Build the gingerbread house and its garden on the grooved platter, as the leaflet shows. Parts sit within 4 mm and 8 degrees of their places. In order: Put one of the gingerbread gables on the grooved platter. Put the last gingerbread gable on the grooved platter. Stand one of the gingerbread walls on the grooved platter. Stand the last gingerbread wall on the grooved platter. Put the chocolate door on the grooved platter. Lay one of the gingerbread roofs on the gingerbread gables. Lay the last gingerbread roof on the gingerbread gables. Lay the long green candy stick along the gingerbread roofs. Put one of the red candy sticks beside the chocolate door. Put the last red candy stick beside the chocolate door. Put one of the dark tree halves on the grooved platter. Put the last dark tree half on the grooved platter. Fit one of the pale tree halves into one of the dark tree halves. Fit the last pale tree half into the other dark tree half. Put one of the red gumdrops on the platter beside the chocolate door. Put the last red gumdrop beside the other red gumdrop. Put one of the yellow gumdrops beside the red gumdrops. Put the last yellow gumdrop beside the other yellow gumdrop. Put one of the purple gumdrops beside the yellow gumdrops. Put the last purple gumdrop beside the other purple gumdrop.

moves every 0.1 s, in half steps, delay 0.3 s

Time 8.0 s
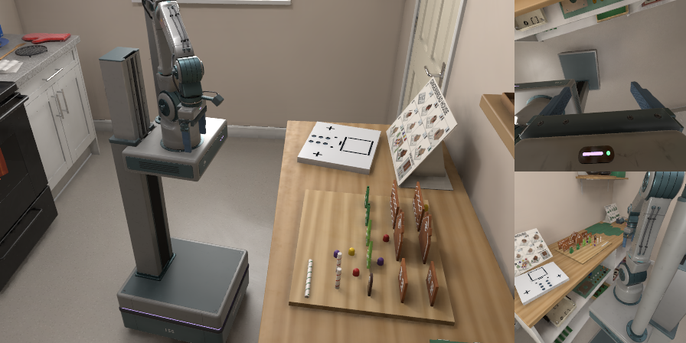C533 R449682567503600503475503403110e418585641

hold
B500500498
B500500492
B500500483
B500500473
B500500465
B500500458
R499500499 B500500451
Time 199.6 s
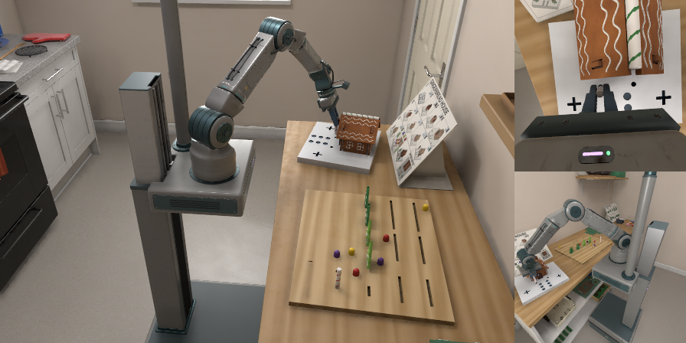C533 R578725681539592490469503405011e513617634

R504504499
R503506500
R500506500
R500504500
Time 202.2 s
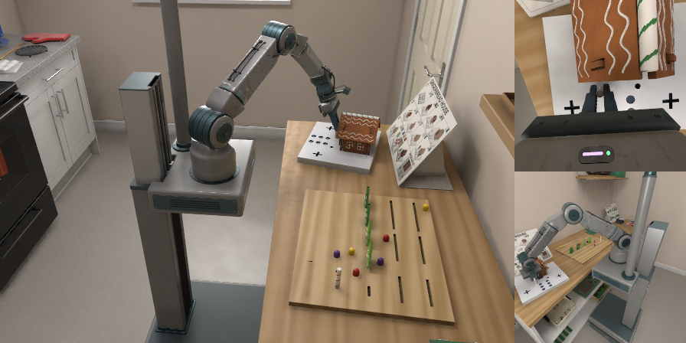C533 R579731681538592490469503405011e515621635

R501504499
R501504499
R500506500
R500506500
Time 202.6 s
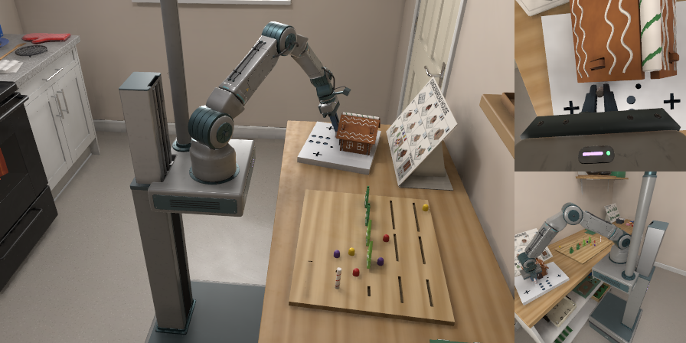C533 R579732681538592490469503405011e515621636

R501506501e507506499
R500500500
hold
hold
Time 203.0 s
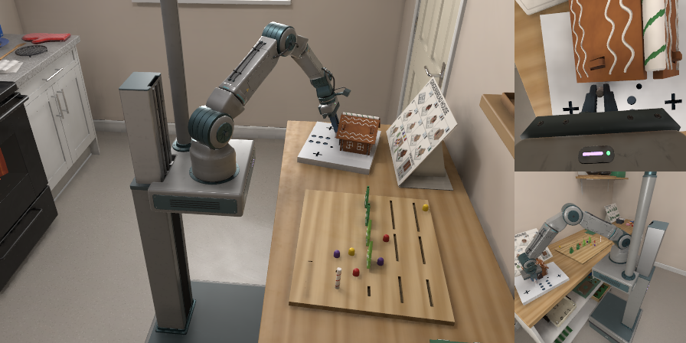C533 R579733681538592490469503405011e515622636

hold
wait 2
R500500500500500500517
hold
hold
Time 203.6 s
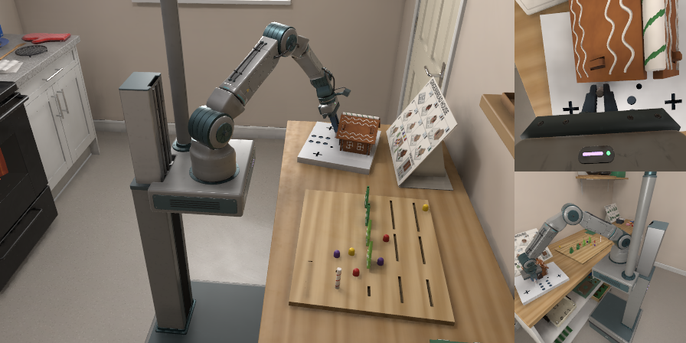C533 R579733681538592490469503405011e516622635

hold
hold
hold
hold
hold
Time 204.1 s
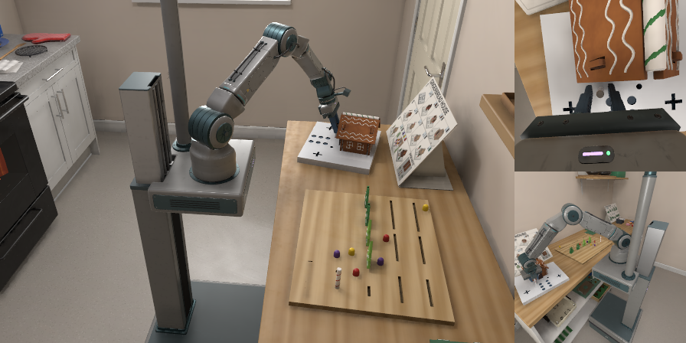C533 R579733681538592490469503405028e516622635

R499494501
R496488501
R491478503
R489468503
R486456506
R482448504
R477444497
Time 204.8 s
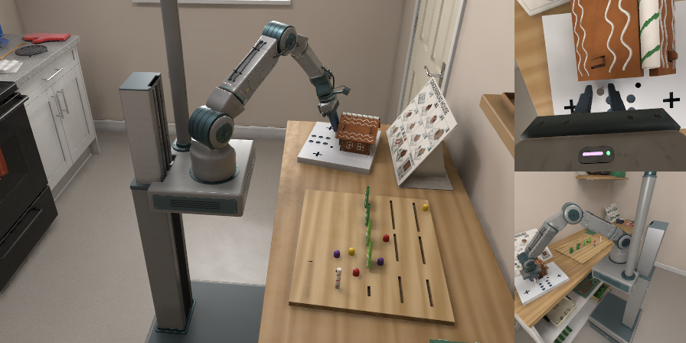C533 R578731681538592490469503405028e515620635

R473446484
R467460457
R461476429
R460482410500498500500
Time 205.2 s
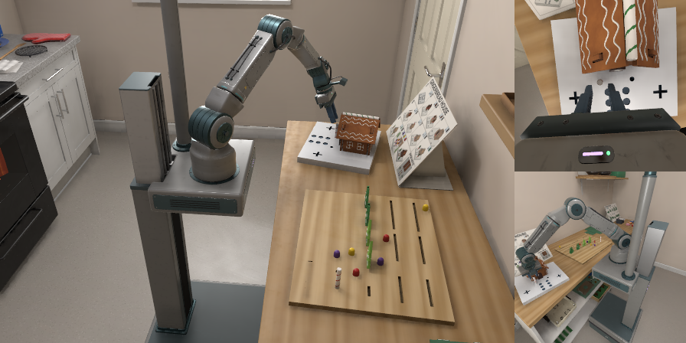C533 R574721682538592490469503405028e511614632

R460482405
R457484402500498500500
R459486401
R460490399500498500500
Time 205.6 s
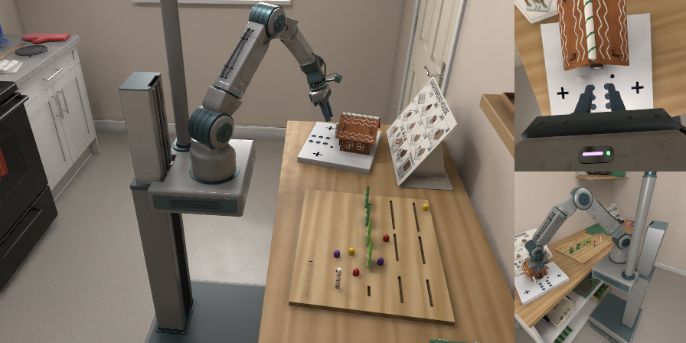C533 R567714669538592491469503405028e504602624

R467494398
R471496396499498501500
R477498397
R481500395500498500500
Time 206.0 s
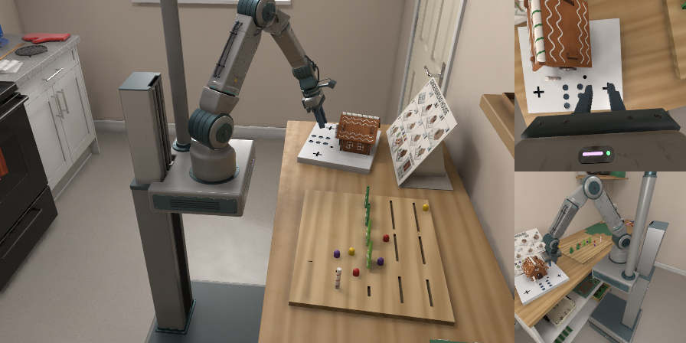C533 R559711649539592492471504404028e496591613

R488500394500498500500
R494500394500498500500
R498500395497496500500
R501500398
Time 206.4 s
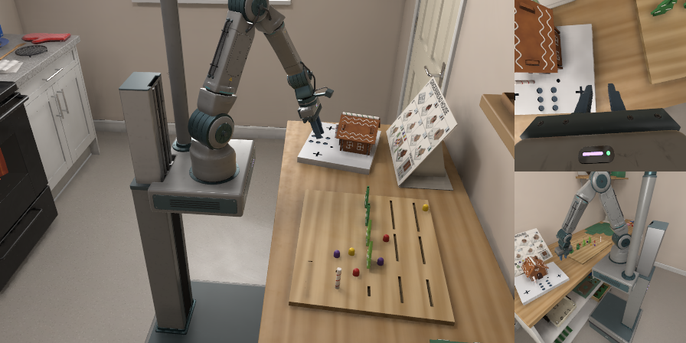C533 R554711627539592492472504404028e491585602

R502500400500498500500
R503502397500498500500
R501500393500498500500
R501498393500498500500
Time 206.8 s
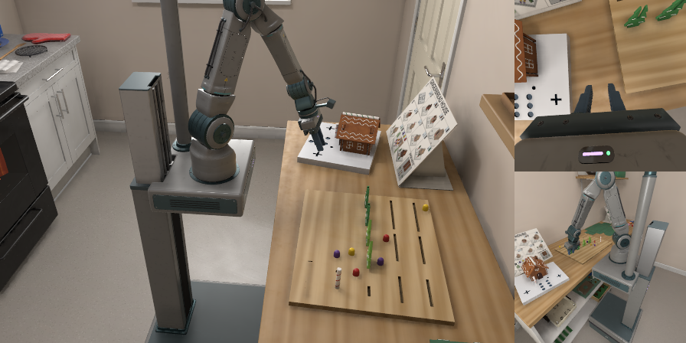C533 R554711605539592493475503403028e488581594

R501496393500498500500
R501496395500496500500
R501498401
R501500409
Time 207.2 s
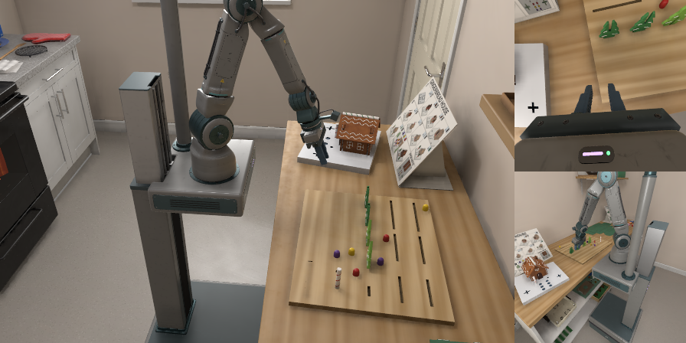C533 R554711584539592494477504403028e488580585

R502500419497498500500
R501500424
R501498426500498500500e494502445
R501496426
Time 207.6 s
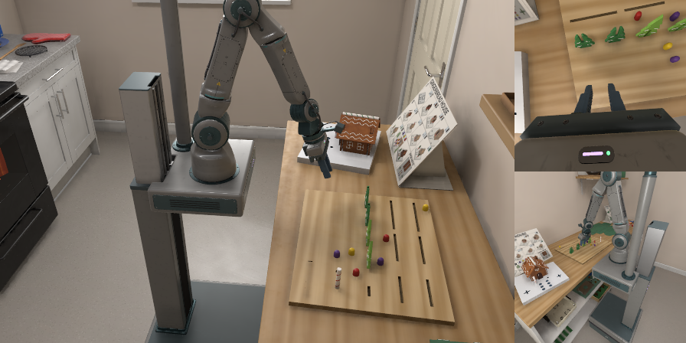C533 R555711563540592495478504402028e489579573

R502494425500498500500
R502496414
R501498401500496500500e484514423
R498502392
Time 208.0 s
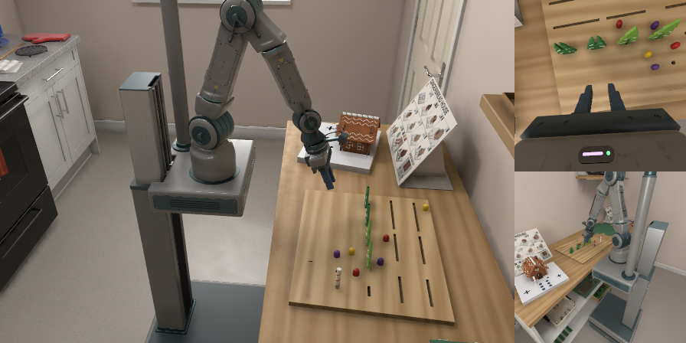C533 R555711548540592495480503402028e488580561

R497500391
R497500391500498500500
R497500391500496500500
R498500392499496499500
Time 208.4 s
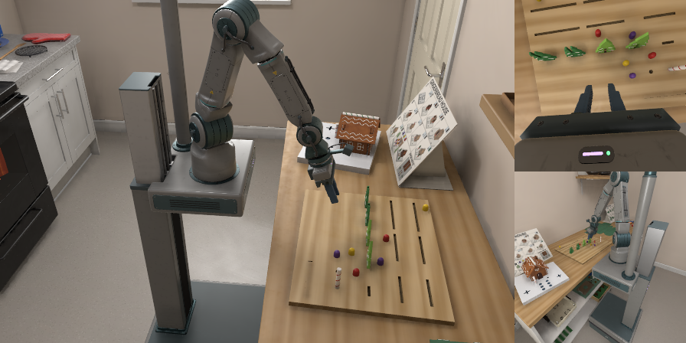C533 R556710529540592496482503402028e485583546

R500500394
R500508397500498500500e477540428
R498520401500498500500
R495536412
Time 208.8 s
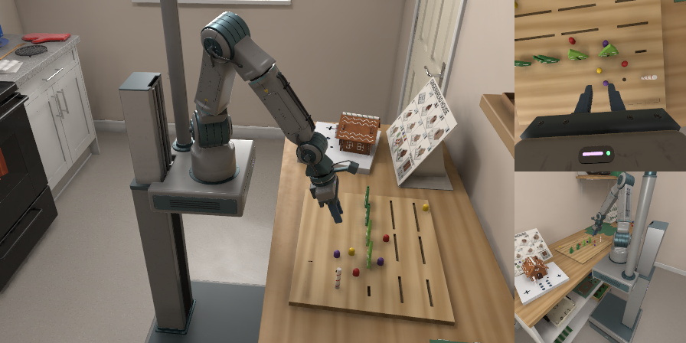C533 R556710507540592497484504401028e479588529

R495546426
R494552439
R492552449
R490550467
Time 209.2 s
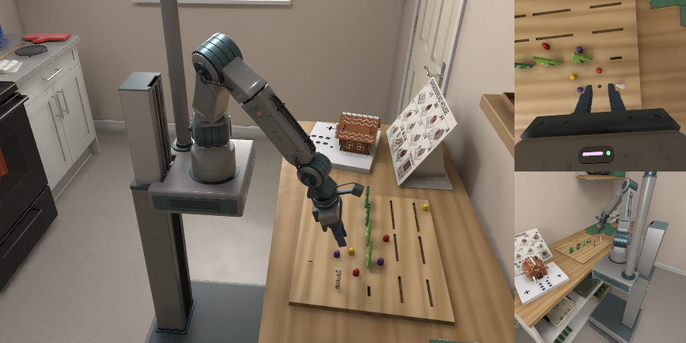C533 R555714486540592498486504401028e475597515

R493546484
R496542496
R497534500
R499524501
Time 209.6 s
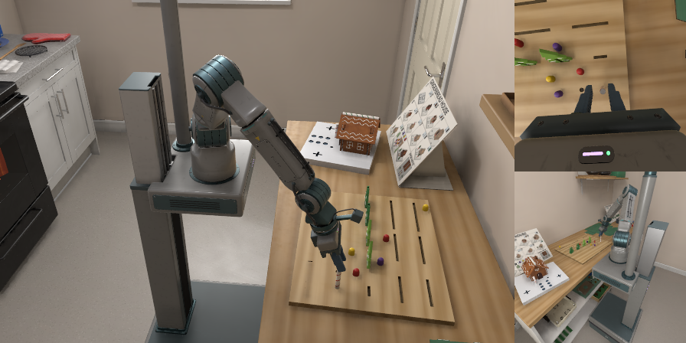C533 R554725476540592498486504401028e476606506

R499514501
hold
R500502500
R501500501
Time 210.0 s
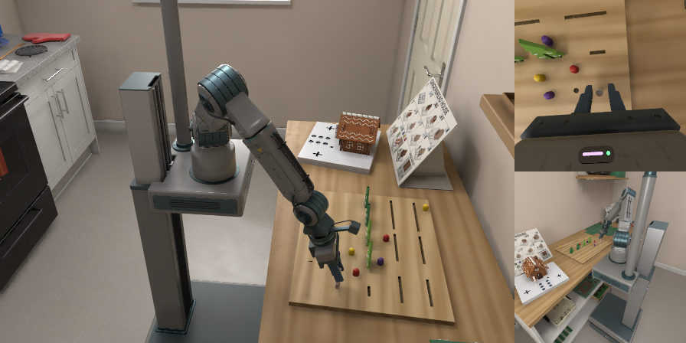C533 R553732475540592497485503401028e479610503

hold
hold
hold
R500500500500498500496
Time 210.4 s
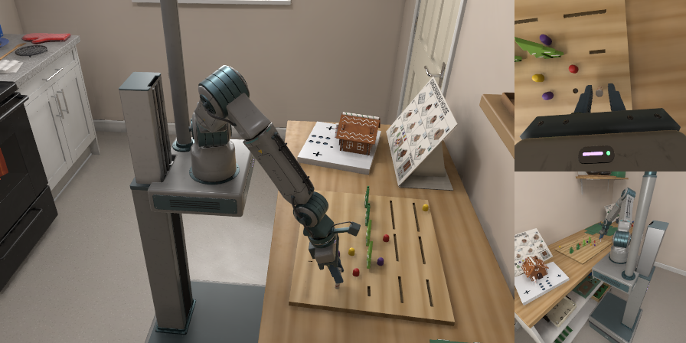C533 R553733475540592497485503401028e479610503

hold
R500500500500500500496
R500500500500500500496
R500500500500500500496
R500500500500500500496
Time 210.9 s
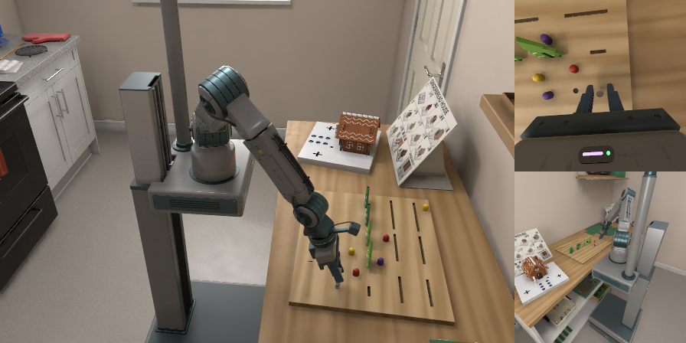C533 R553733475540592498486503401024e479611502

R500500500500500500496
R500500500500500500496
R500500500500500500496
R500500500500500500497
